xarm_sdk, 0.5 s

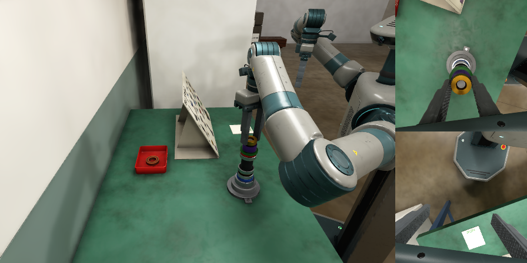R 339 -155 273, 0 0 -100, 0 100 0, 128. L 432 353 216, 1 0 -100, -56 -83 0, 41. Base. Camera 321 998 616, 36 -78 -51, -90 -43 1
right.set_servo_cartesian([338.9, -155.4, 272.9, -179.9, -0.1, -180.0])
right.set_gripper_position(850)
left.set_servo_cartesian([432.5, 352.8, 216.2, 180.0, -0.4, -34.2])
left.set_gripper_position(274)
base.move(0.0, 0.0, 0.0)

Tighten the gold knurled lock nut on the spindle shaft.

right.set_servo_cartesian([338.3, -155.4, 273.0, -179.9, -0.1, -180.0])
left.set_servo_cartesian([430.4, 352.8, 216.2, 179.9, -0.2, -4.1])
left.set_gripper_position(347)
base.move(-0.1, 0.1, 0.0)
